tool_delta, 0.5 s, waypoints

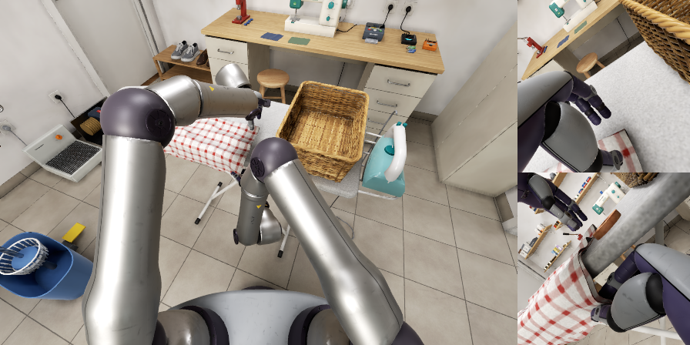R -81 617 471, -80 10 59, 59 0 81, 0, tips 16 41 138, 23 56 138, 5 54 138, -12 53 134. L -16 506 627, 1 100 3, -26 4 -96, 47, tips 16 -20 137, 25 -83 138, 6 -84 138, -15 -84 134. Camera 1436, 0 79 61, 100 0 0

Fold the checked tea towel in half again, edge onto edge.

R528472490489500518501t506544476i498473486m500488493r500500500 L500500500500500500499t500500500i500501500m500501500r500501500
